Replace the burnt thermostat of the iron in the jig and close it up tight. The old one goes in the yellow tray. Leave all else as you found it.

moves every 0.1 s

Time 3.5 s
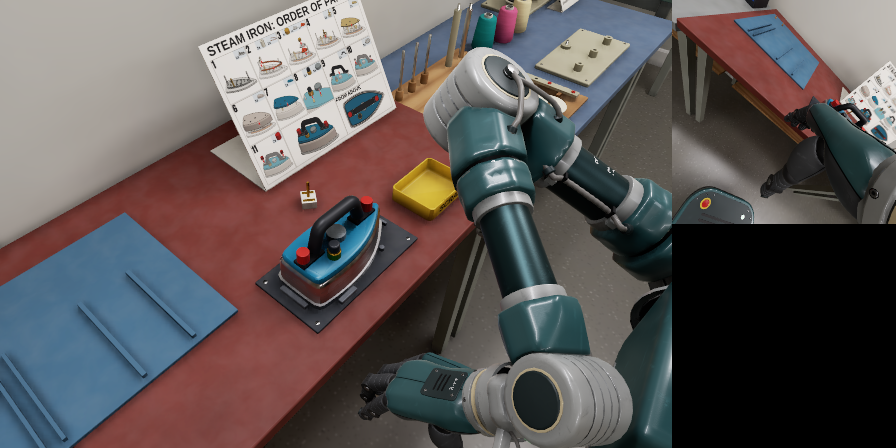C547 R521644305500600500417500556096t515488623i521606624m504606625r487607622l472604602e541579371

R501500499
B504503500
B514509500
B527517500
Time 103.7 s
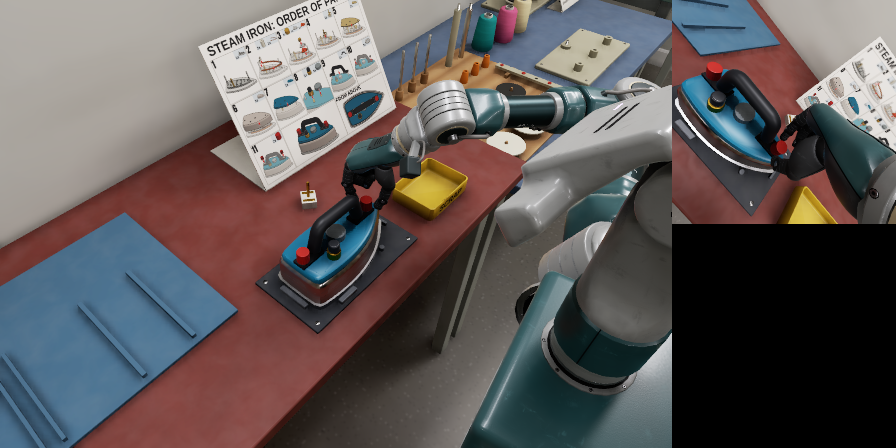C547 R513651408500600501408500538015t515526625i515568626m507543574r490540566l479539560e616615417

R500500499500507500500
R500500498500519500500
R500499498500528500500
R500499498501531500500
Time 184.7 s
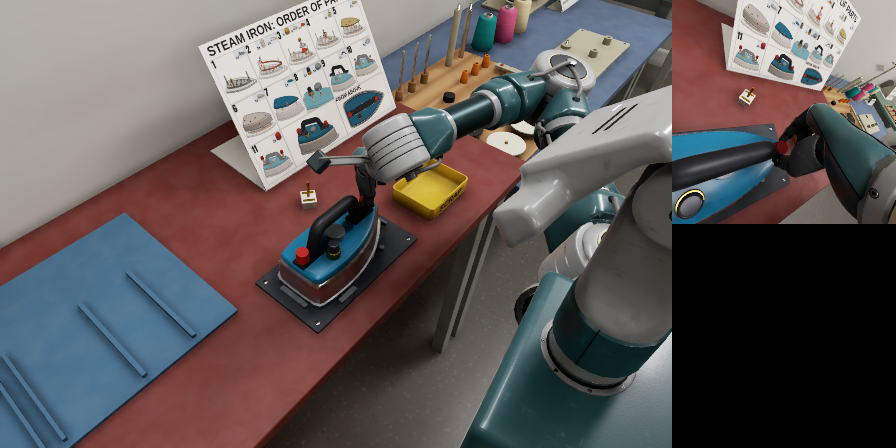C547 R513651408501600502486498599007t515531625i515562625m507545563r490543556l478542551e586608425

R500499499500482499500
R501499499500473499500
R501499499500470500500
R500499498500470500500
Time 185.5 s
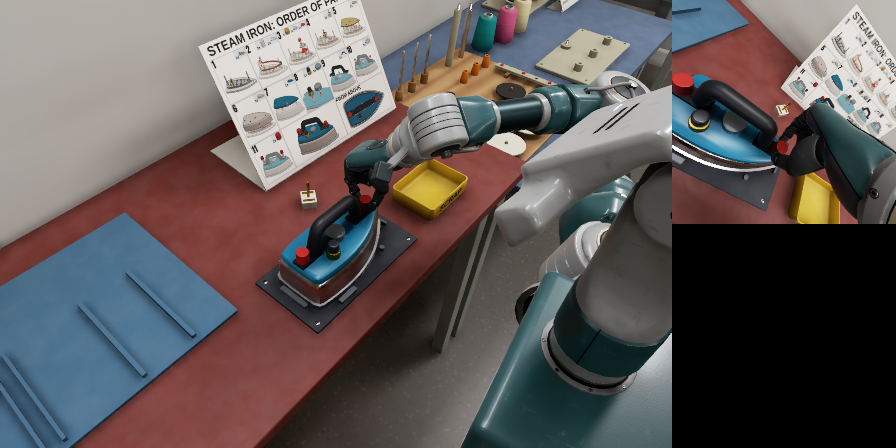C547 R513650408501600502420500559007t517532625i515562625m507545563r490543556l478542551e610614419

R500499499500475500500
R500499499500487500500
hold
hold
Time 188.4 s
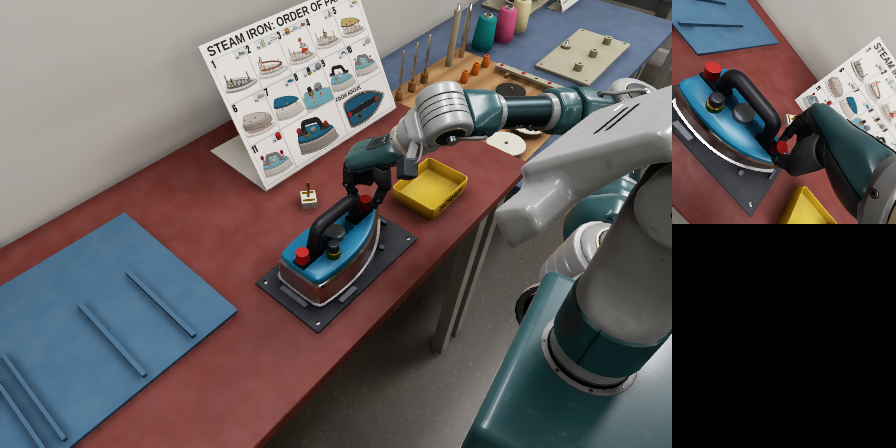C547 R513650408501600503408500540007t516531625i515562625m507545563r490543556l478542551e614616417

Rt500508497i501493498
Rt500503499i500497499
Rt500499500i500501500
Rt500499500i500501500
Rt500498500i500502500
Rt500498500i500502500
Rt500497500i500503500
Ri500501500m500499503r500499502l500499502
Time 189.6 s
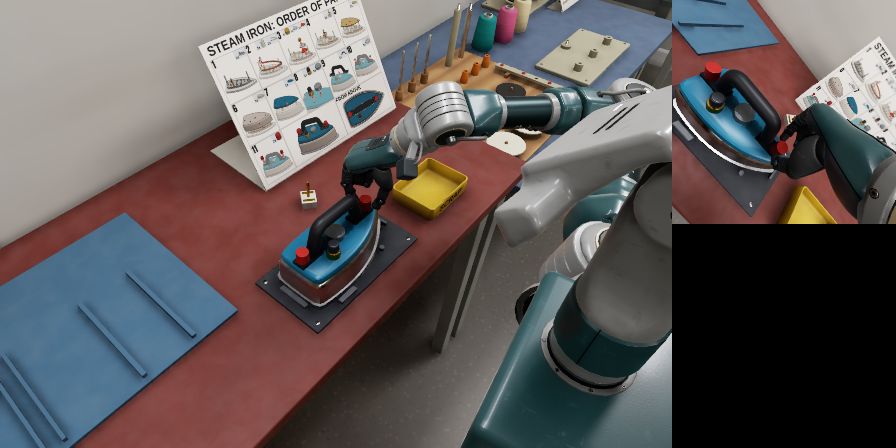C547 R513651408501600503408500540013t515527625i515566625m506544570r490540562l478540556e614616417

Rm500500502r500500502l501499503
Rm500500502
Rm500500502r500500502l501499503
Rm500500502r500500502
Rm500500502r500500502l500500501
hold
Rm500500501
hold
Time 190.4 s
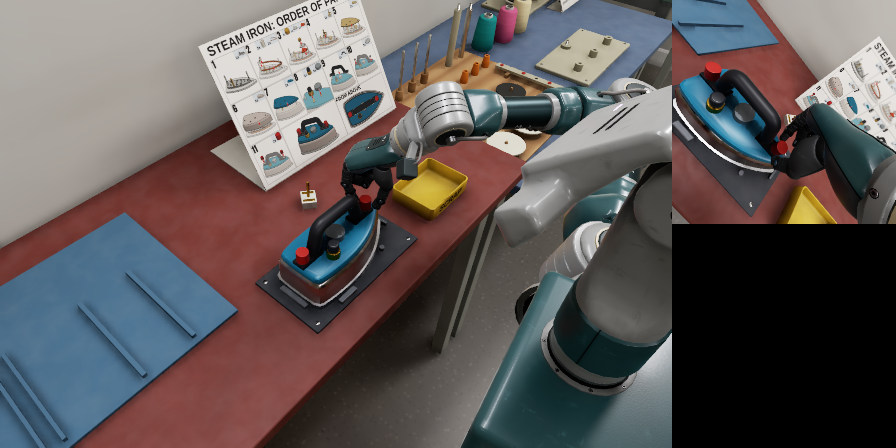C547 R513650408501600503408500540013t515527625i515566625m506544574r490540566l479539559e614616417

R500499499500501500500
R500499499500511500500
R500499499501523500500
R500500498501529501500
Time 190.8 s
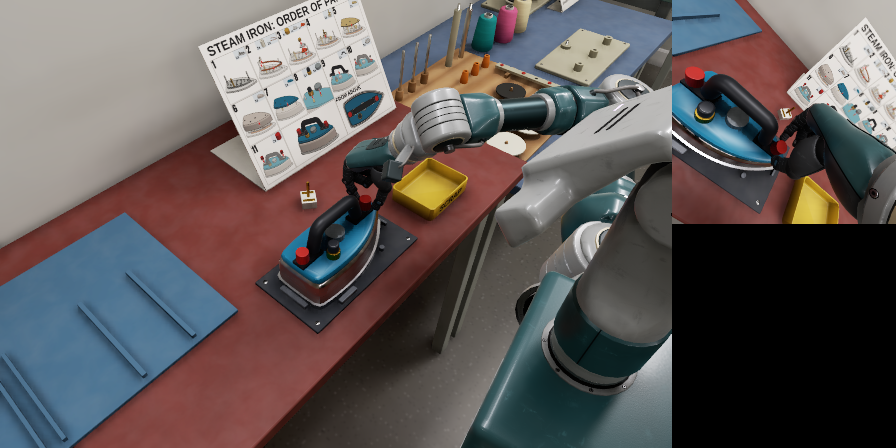C547 R513650408501600503419499559013t515527625i515566625m506544574r490540566l479539559e611615419

R499500498501530501500
R500499499500530501500
R500499499500529500500
R500500498501529500500
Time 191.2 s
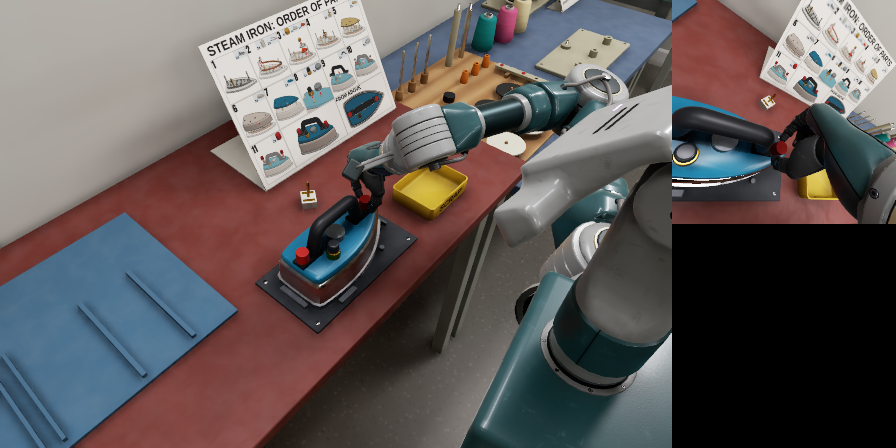C547 R513650408501600502453498588013t515527625i515566625m506544574r490540566l479539559e600613423

R499500498501530500500
R500500498500530500500
R500499498500520500500
R500499498501508500500
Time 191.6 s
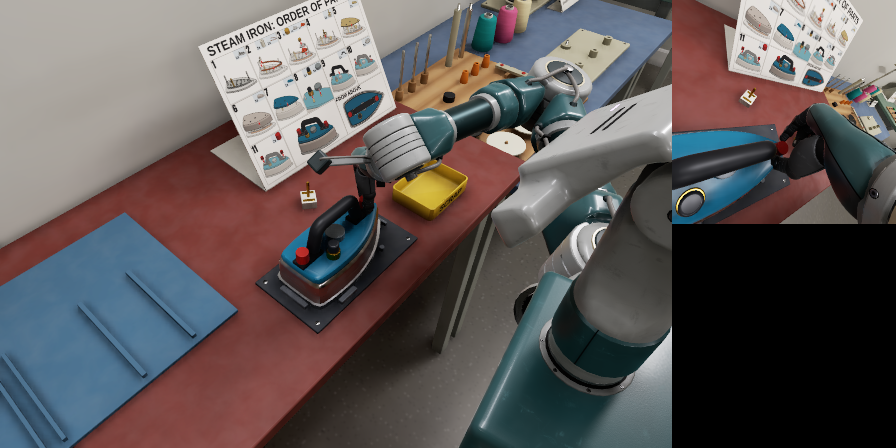C547 R513650408500600502486498599013t515527625i515566625m506544574r490540566l479539559e586611425

R501499499
hold
hold
R500500499
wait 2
Rt500503500i500499500
Rt500507499i500495500
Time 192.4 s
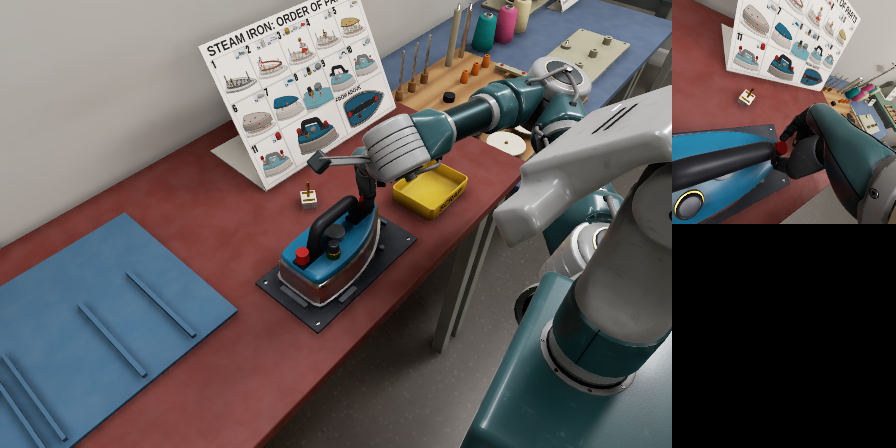C547 R513650408501600503486497599012t515528625i515566625m506544574r490540566l479539559e586611425

hold
Rt500501500i500495500
Rt500502499i500498499
Rt500507498i501494498m500500499r500500499l500500499
Rt501510497i502491497m500500497r500500497l500500497
Ri501492498l501500497
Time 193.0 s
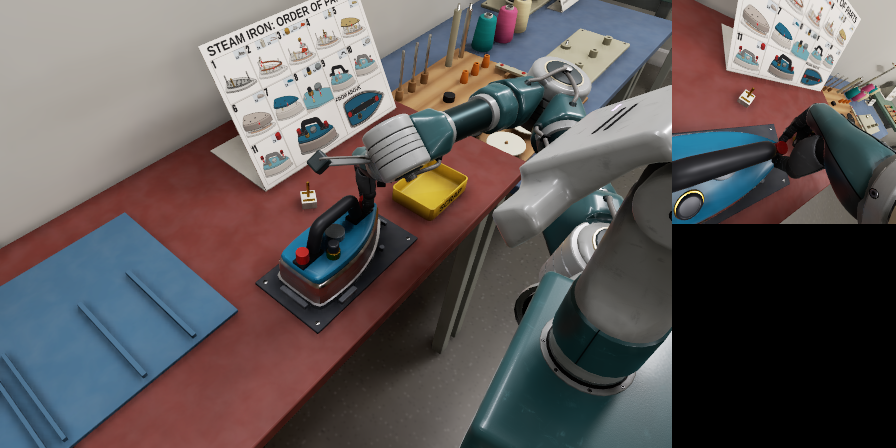C547 R513651408501600503486497599008t515530624i516562625m506544573r490540564l479539558e586611425

Rm500500497r500500497
Rm500500497r500500497l501501497
Rm500500497
Rm500500497r500500497l500500498
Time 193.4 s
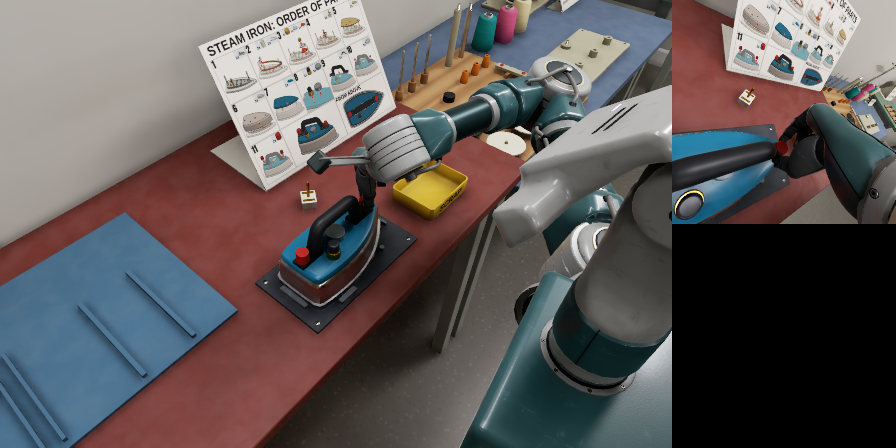C547 R513651408501600503486497599008t515531624i515562625m506544568r490540560l480540554e586611425

Rm500500497r500500497l500500498
hold
Rm500500497r500501498l500501498
hold
hold
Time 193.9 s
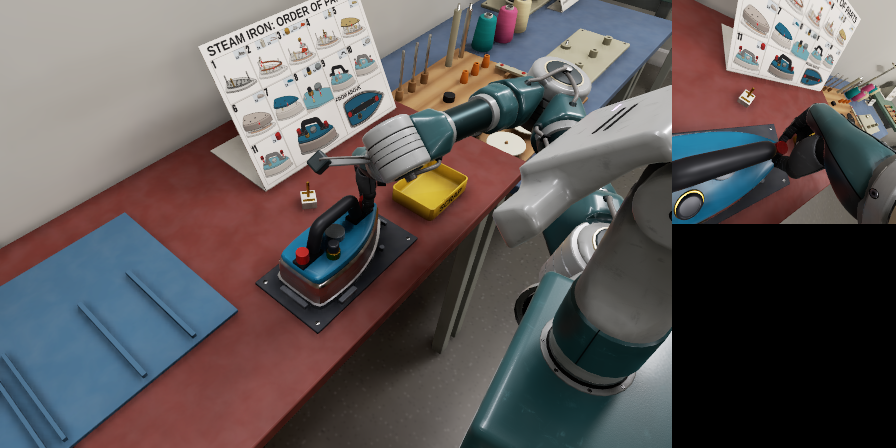C547 R513651408501600503486497599008t515531624i515562625m507544564r491541557l479540552e586611425

Rm500501498r499501499l500501499
hold
hold
Rr500502499l500501500
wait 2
R501499499500495500500
R501499499500484499500
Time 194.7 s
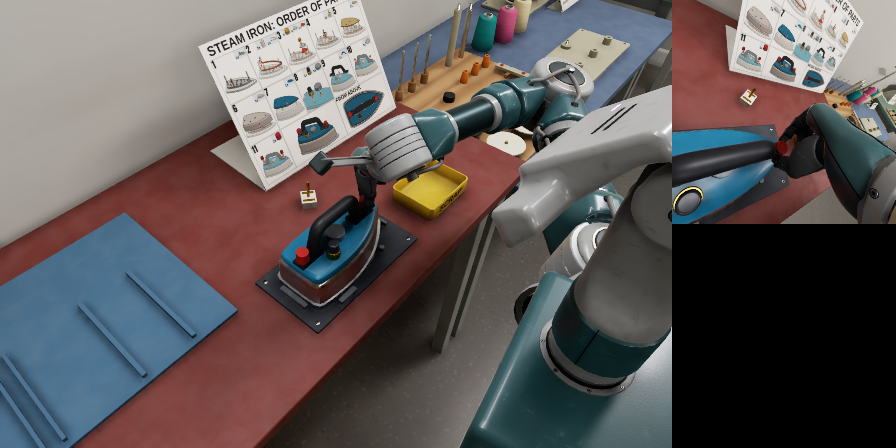C547 R513651408501600503480498598008t516530624i515562625m507545563r490543556l478542551e587611425

R500499499500474499500
R500499498499470499500
R501499498499470500500
R500499498500470500500
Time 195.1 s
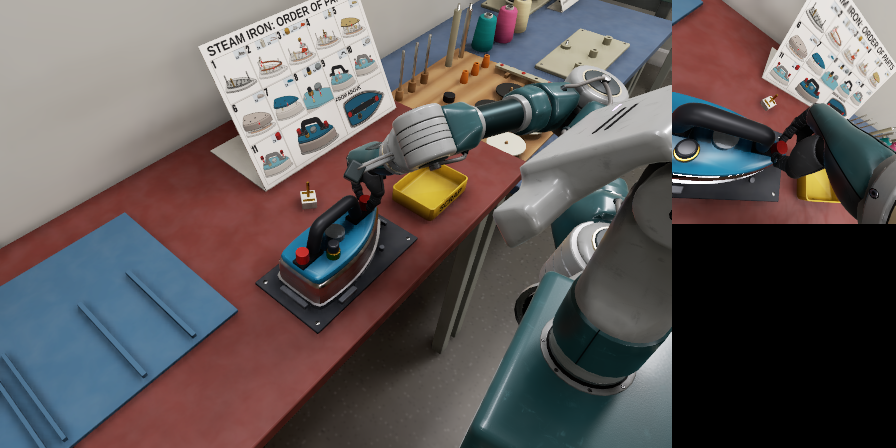C547 R513650408501600502441499581008t517531624i515562625m507545563r490543556l478542551e600613423

R500499498500470500500
R500499499500470500500
R501499499499470500500t498509498
R500499499499473500500
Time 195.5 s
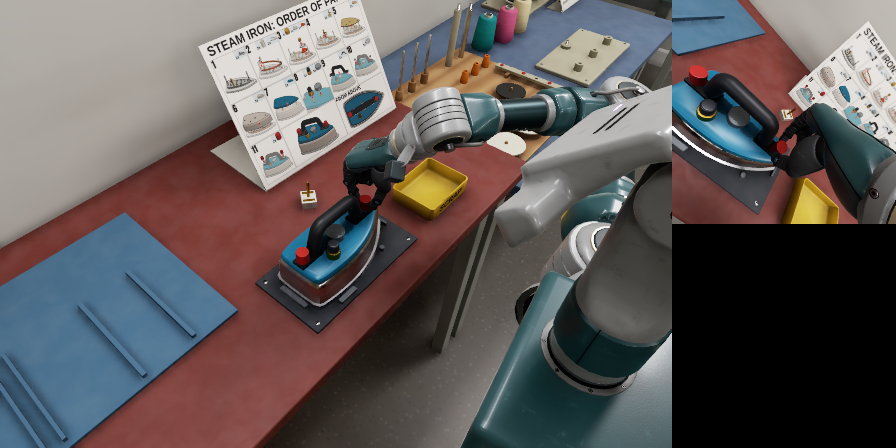C547 R513650408501600503412500548008t517531624i515562625m507545563r490543556l478542551e612616418

R500499499500484500500
hold
hold
R500499499500500500500
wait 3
R500498498
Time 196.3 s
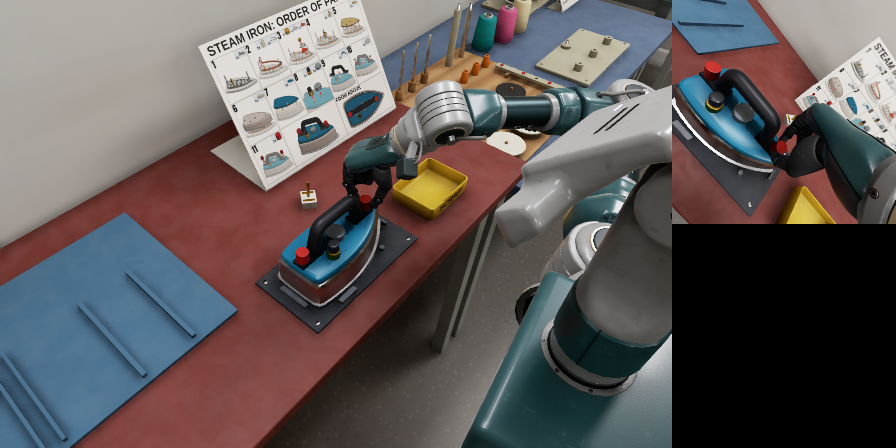C547 R513650408501600503408500539008t517531624i515562625m507545563r490543556l478542551e614616417

Rt497508497i502491497
R500498499
R500497499
R501499498
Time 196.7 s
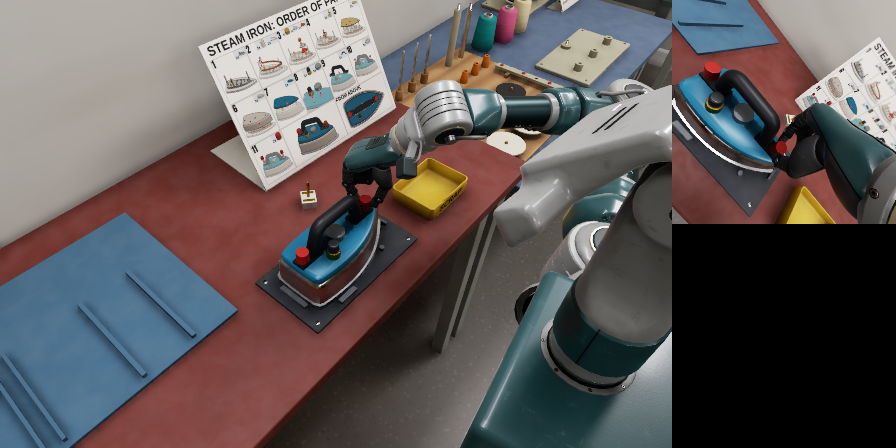C547 R513650408501600503408500539008t515531624i516562625m507545563r490543556l478542551e614616417

hold
hold
R500499499
hold
hold
hold
hold
hold
Rt501509498i501492498
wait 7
Rt500505499i500495499
Rt500501500i500499500
Rt500499500i500501500
Rt500499500i500501500
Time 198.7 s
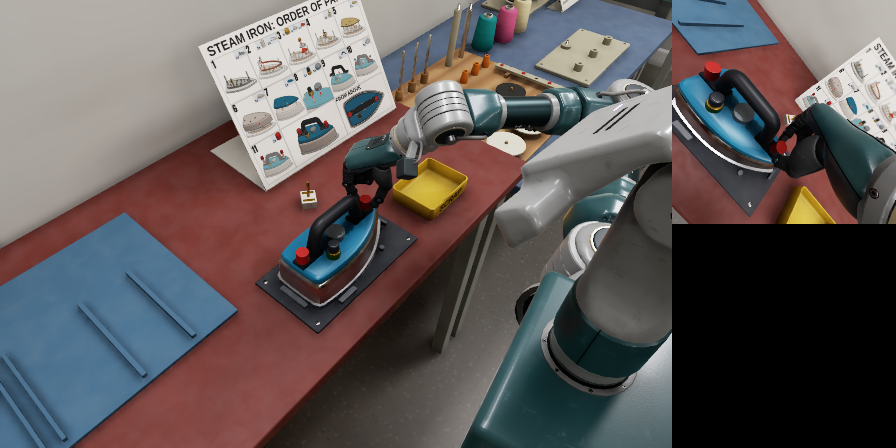C547 R513650408501600503408500539010t516530624i516563626m507545563r490543556l478542551e614616417

Rt500498500i500502500
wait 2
Rm500499505r500499502l500500502
Ri500501500m500499506r500498506l501498505
Rm500499504r500499504l501498506
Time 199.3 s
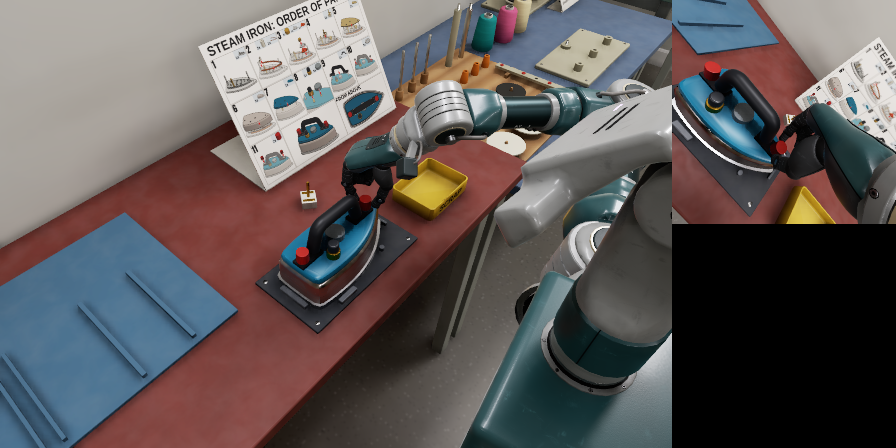C547 R513650408501600503408500539012t516528624i516566626m507544567r490542558l478541553e614616417

Ri499500500m500498504l500499503
Rt499499500m500498504r500498504l500500502
Rl500500502
Rm500500502
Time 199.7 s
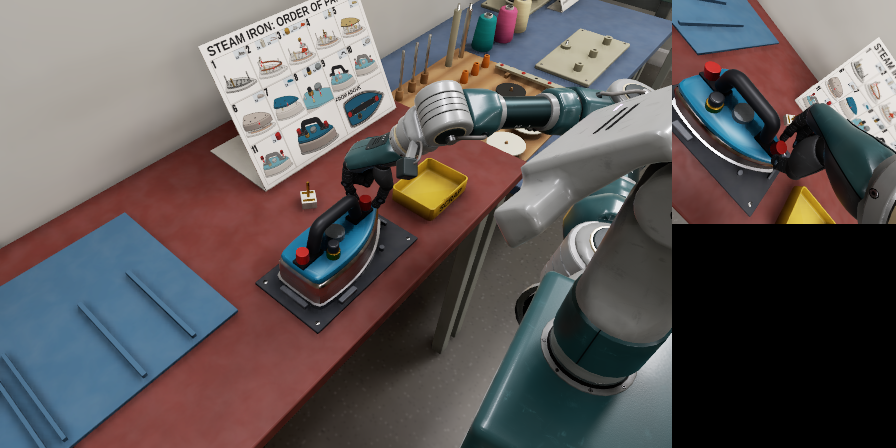C547 R513650408501600503408500539011t515528624i515566626m507542571r490540564l479540557e614616417

Rm500501502r500500502
Rl500499501
Rr500501501l500499501
Rm499501501r500501501
Rm499501501
hold
R500500499500504500500
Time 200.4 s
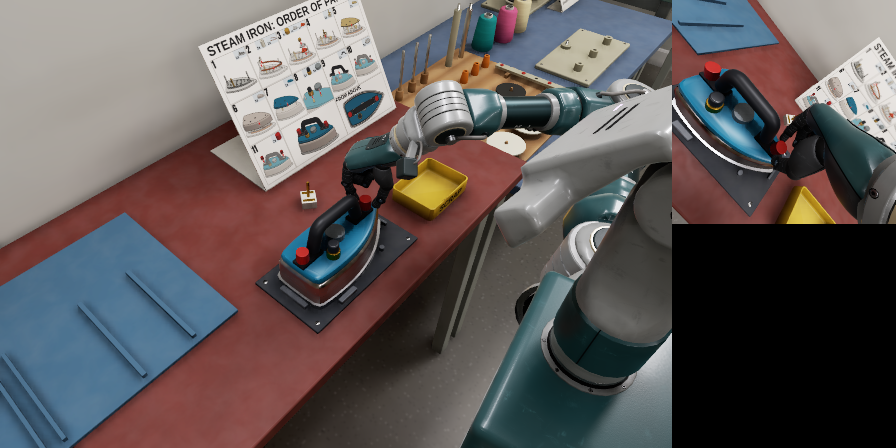C547 R513650408501600503408500539012t515527624i515566626m506543574r490540566l478539559e614616417

R500500498500515500500
R500500498501525500500
R500499499501529501500
R500499499501529501500
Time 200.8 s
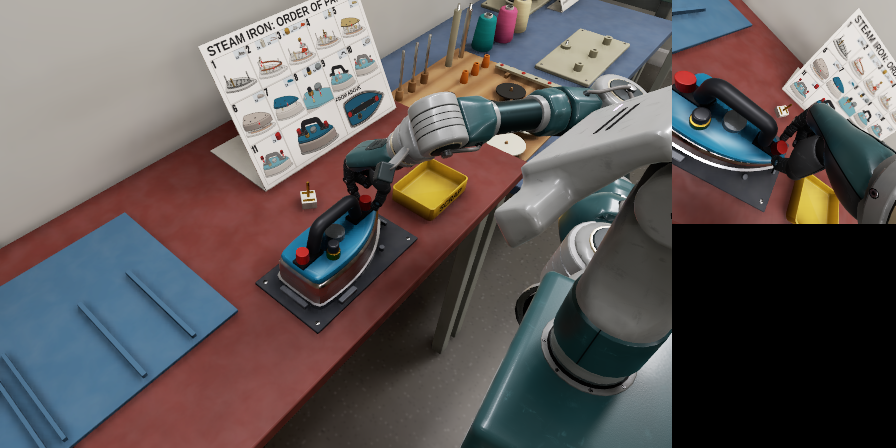C547 R513650408501600503425499566012t515527624i515566626m506543574r490540566l478539559e608615420

R500499499501529501500
R499499498500529500500
R499500498500529500500
R500500499501530500500
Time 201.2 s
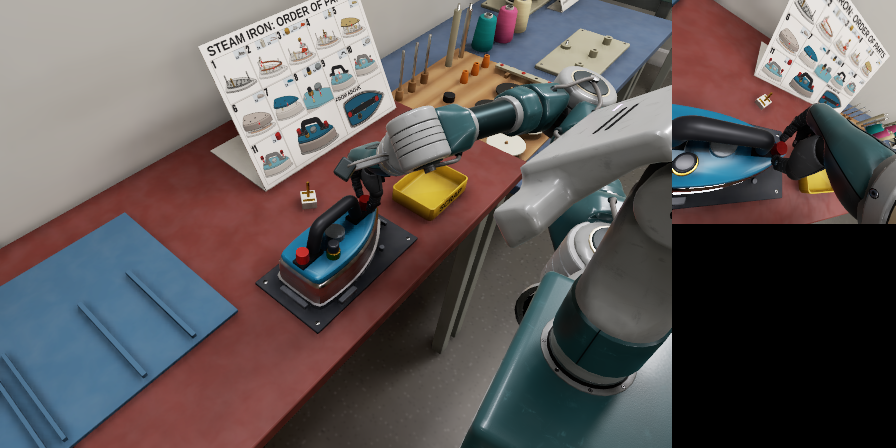C547 R513650408501600502460498592012t515527624i515566626m506543574r490540566l478539559e594614424

R500500498501528500500
R500499498500517500500
R500499498500506499500
hold
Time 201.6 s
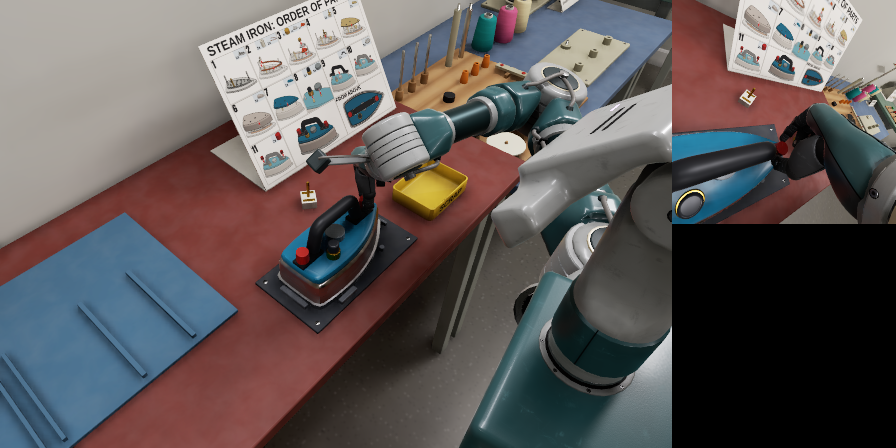C547 R513650408501600502486498599012t515527624i515566626m506543574r490540566l478539559e585613426

R501500499
hold
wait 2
Rt500505500i501493500
hold
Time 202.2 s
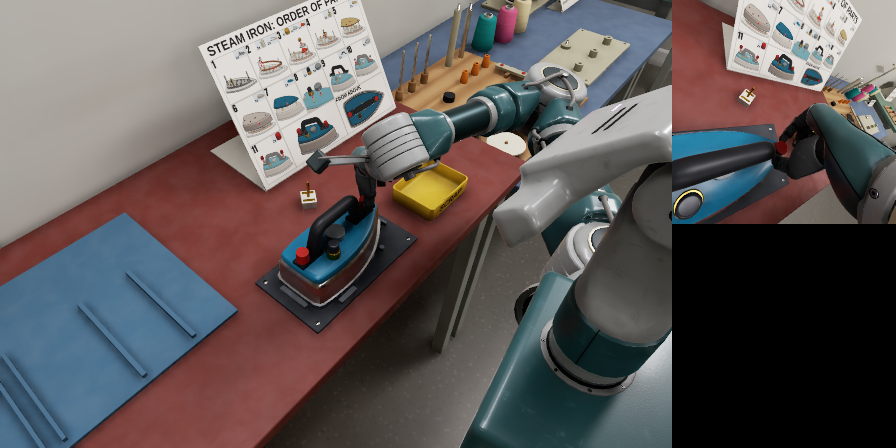C547 R513650408502600502486498599009t515529625i515563626m506544574r490540566l478539559e585613426

Rt500505500i500493500
Rt500503499i500495498
Rt501507498i501491497m500500498r500500498l501500499
Rt501509497i502489496m500500497r500500497l501500497
Rr500500497
Rm500500497r500500497l501500497
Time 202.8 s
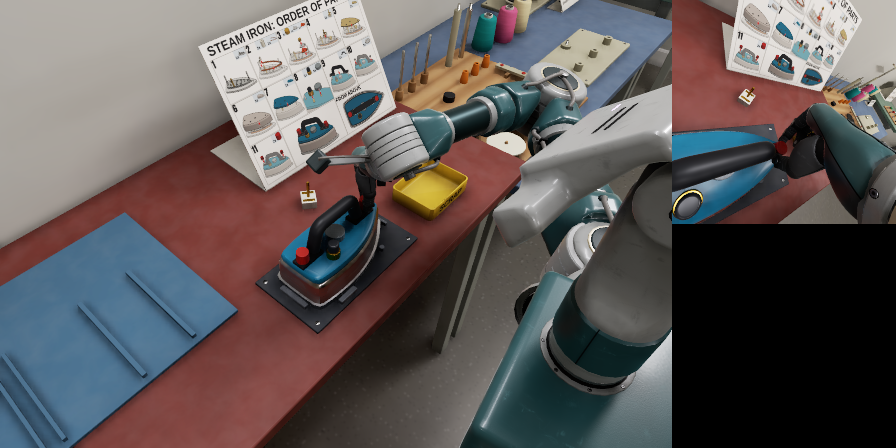C547 R513650408502600502486498599008t515530624i516561626m506544572r490540563l479539557e585613426

Rm500500497r500500497
Rm500500497r500500497l500500498
hold
Rm500500497r500500497l500500498
hold
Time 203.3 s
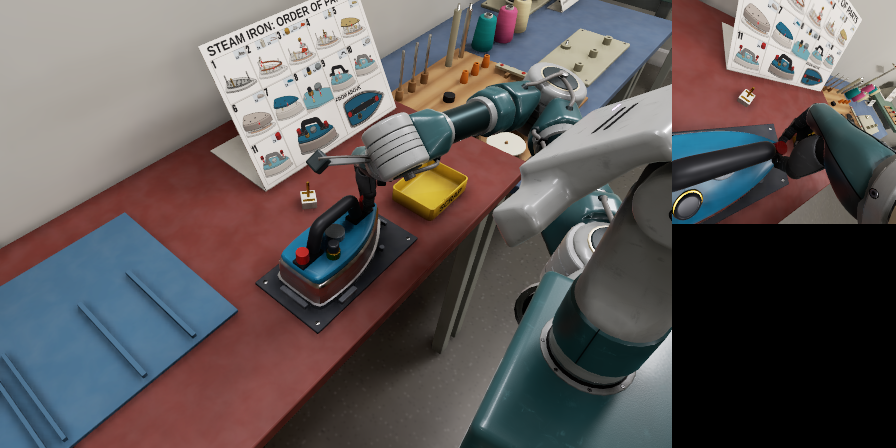C547 R513650408502600502486498599008t515530624i516561626m506544568r490540559l479539554e585613426

Rm500500497r500501498l500501498
hold
Rm500500497r499501499l500501499
hold
Rm500501498r500501499l500501499
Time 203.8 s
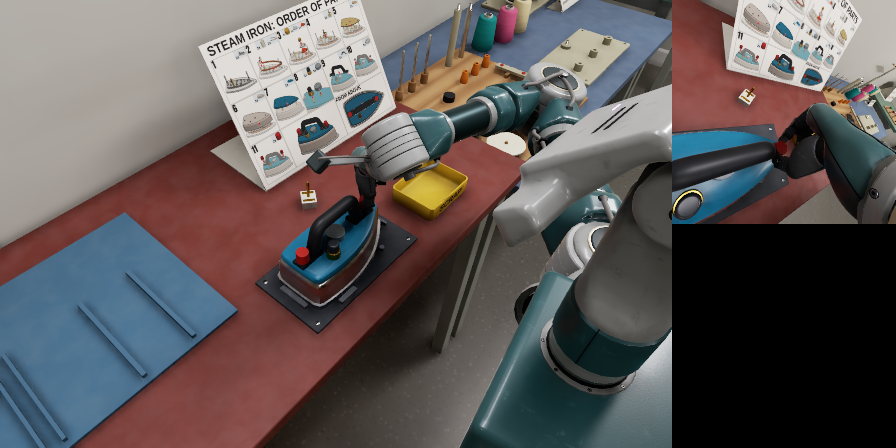C547 R513650408502600502486498599008t515530624i516561626m506544563r490541557l478541552e585613426

hold
hold
Rr499501499
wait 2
R500499499500493500500
R500499499500481500500
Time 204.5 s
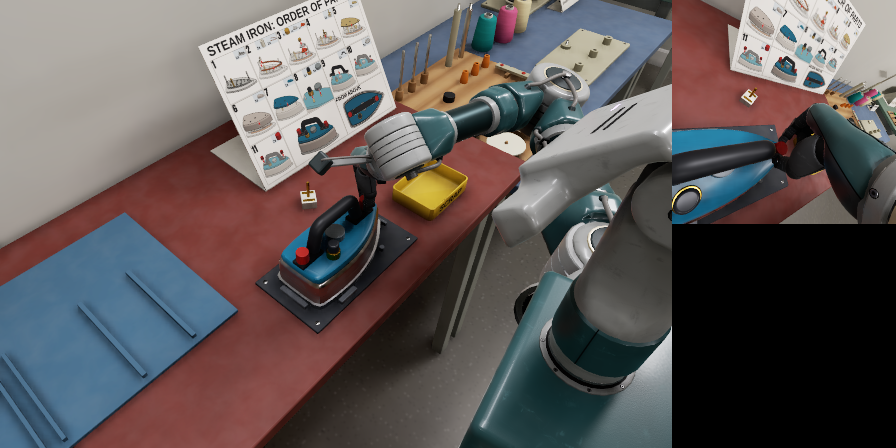C547 R513650408502600502478498597008t515530624i516561626m506545562r490542556l478541551e586614425

R501499498500473500500
R501499498500471500500
R500499498500471499500
R500499498500471499500
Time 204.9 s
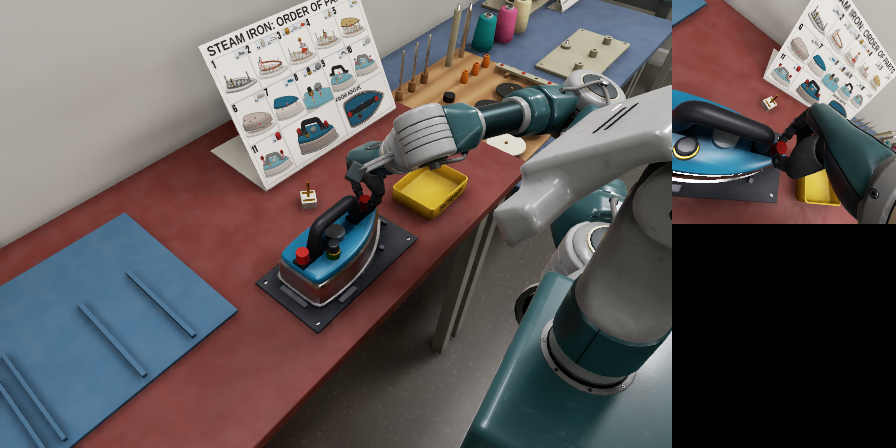C547 R513650408502600503439499579008t515530624i516561626m506545562r490542556l478541551e600615423

R500499498499471500500
R501499498499471500500
R501499499499470500500
R500499499499474500500
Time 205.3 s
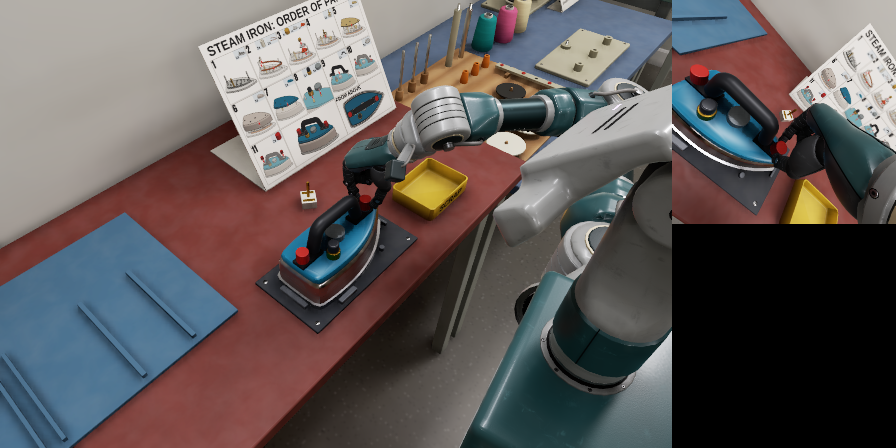C547 R513650408502600503411500546008t515530624i516561626m506545562r490542556l478541551e612616419

R500499499500486500500
hold
Rt500506499i501493498m500500501
Rt499504499i500495499m500499502r500500501l501500501
R500499499500500500500t499505499m500499503r500500503l501499502
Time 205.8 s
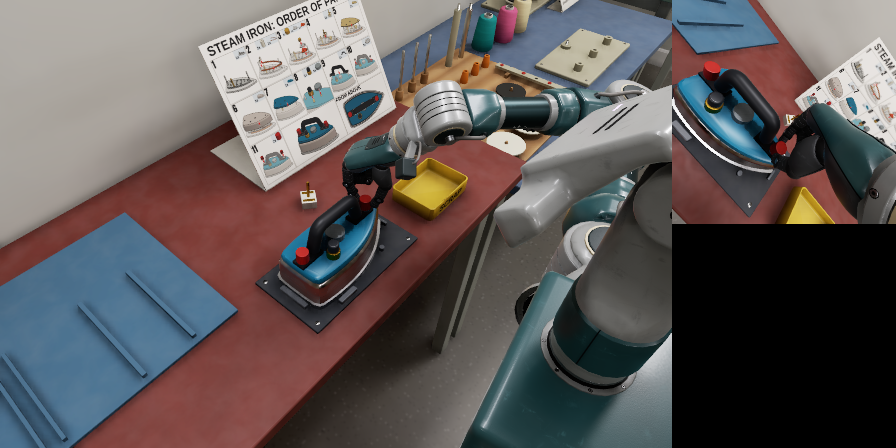C547 R513650408501600503408500539009t515529624i515561626m506544564r490542557l478541551e614617418

Rm500499504r500499503l501499503
Ri501494498
R501498499
hold
hold
R500499498
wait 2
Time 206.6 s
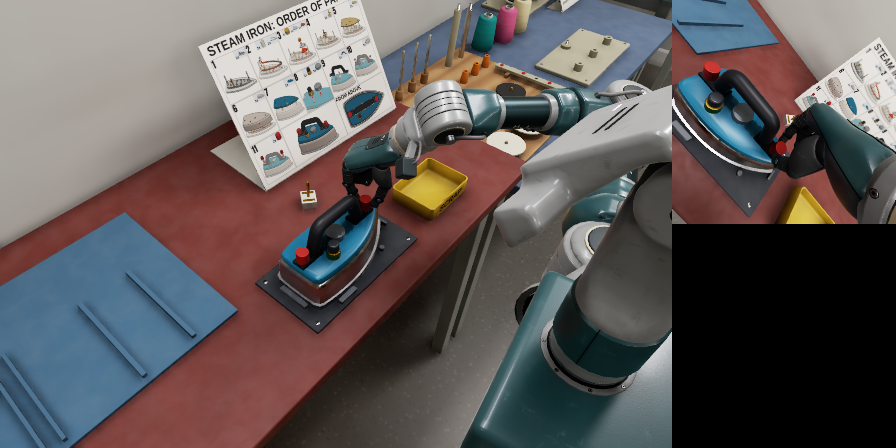C547 R513650408501600503408500539008t515530624i516561626m506544567r490541559l479540554e614617418

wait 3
Rt499507498i501493498
hold
Rm500500499
R500499499t500507499i501492498
Rt500508498r500501499l500501499
Rt501509498i502491497m500501498r500501498
Rt500506498i501493498
Rt500505499i500495499m500500501r500499500
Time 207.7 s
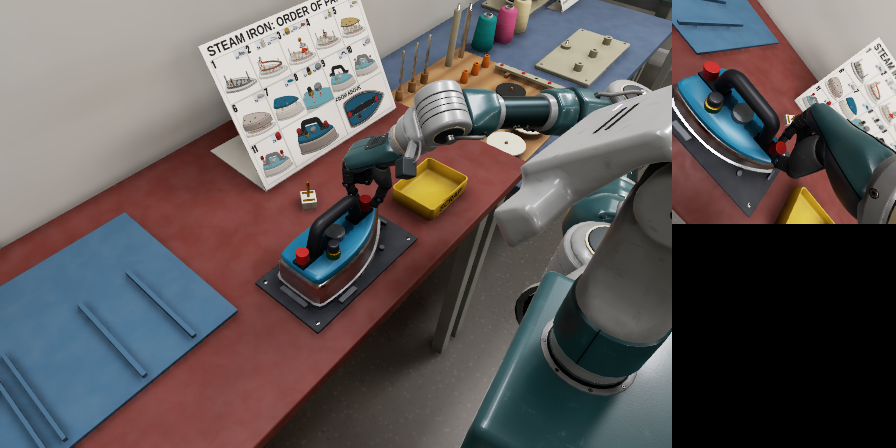C547 R513650408501600503408500539009t515529625i515561626m506544566r490542558l478541553e614617418

Ri500495499r500499501l500499501
Rr500499502
Rm500500502l500499501
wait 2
Rt500503499i500497499
Rt500501500i500499500m500500499
Rt500499500i500501500
Rt500498500i500502500
Rt500498500i500502500
Rt500497500i499503500
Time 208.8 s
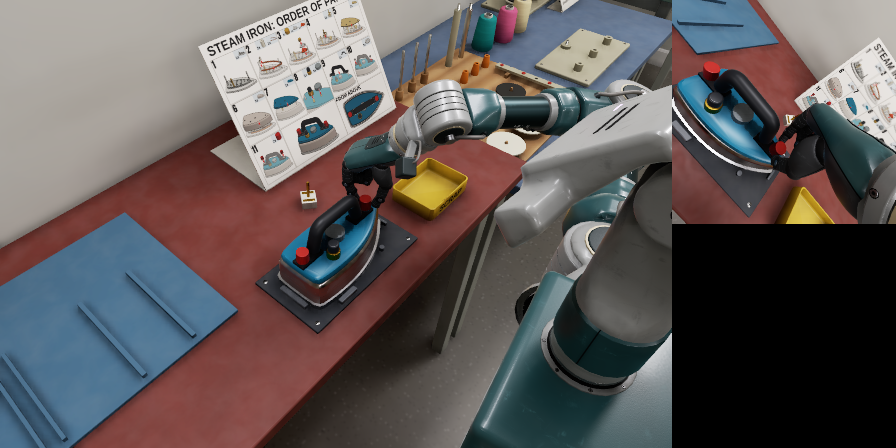C547 R513650409501600503408500539012t515527625i515563626m506544567r490541560l478540554e614617418

Rt500499500i499504500m500500502r500500502l500500502
Rt500501500m500499504r500499503l501499502
Rr500499504l501499503
Rm500499503l501499503
